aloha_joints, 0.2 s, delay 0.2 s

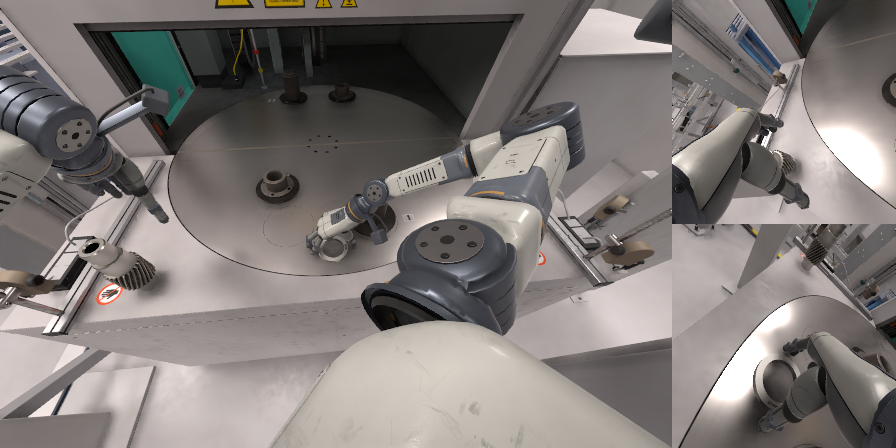R joints 60 97 -101 116 111 -20 -53, 304 -302 14, 1 1 -100, 71 71 1, 96, tips 15 -12 123, 23 104 125, 6 106 125, -10 40 66, -21 39 60. L joints 92 6 -75 79 53 -92 67, 529 -52 256, 0 0 -100, -100 0 0, 96, tips 15 12 123, 21 -106 124, 4 -106 125, -13 -107 122, -28 -104 102. Torso joints 669. Camera 88 -57 552, 39 -46 -80, -77 -64 0
[1.597, 0.112, -1.302, 1.379, 0.932, -1.612, 1.169, 1.00, 0.015, 0.012, 0.123, 0.021, -0.106, 0.124, 0.004, -0.106, 0.125, -0.013, -0.107, 0.122, -0.028, -0.104, 0.102, 1.042, 1.689, -1.763, 2.024, 1.934, -0.347, -0.922, 1.00, 0.015, -0.012, 0.123, 0.023, 0.104, 0.125, 0.006, 0.106, 0.125, -0.010, 0.040, 0.066, -0.021, 0.039, 0.060, 0.669]

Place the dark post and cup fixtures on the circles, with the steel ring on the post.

[1.597, 0.112, -1.302, 1.379, 0.932, -1.612, 1.169, 1.00, 0.015, 0.012, 0.123, 0.021, -0.106, 0.124, 0.004, -0.106, 0.125, -0.013, -0.107, 0.122, -0.028, -0.104, 0.102, 1.042, 1.689, -1.763, 2.024, 1.933, -0.346, -0.922, 0.89, 0.015, -0.001, 0.125, 0.024, 0.100, 0.126, 0.006, 0.101, 0.125, -0.010, 0.040, 0.066, -0.021, 0.039, 0.060, 0.669]
